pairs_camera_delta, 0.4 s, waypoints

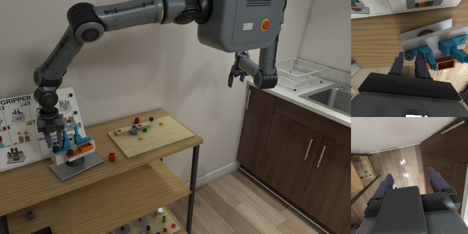R 397 -227 1776, -1 70 72, 83 -40 39, 94. L -497 109 1115, -5 88 47, 95 -11 30, 32. Base. Camera 775, 4 -88 -47

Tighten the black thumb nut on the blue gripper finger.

R: position x=+0 y=+0 z=+0 | L: position x=+0 y=+0 z=+1 rotation rx=+2.3 ry=-46.2 rz=-24.5 | base forward=+0 left=+0 turn_left=+0.0
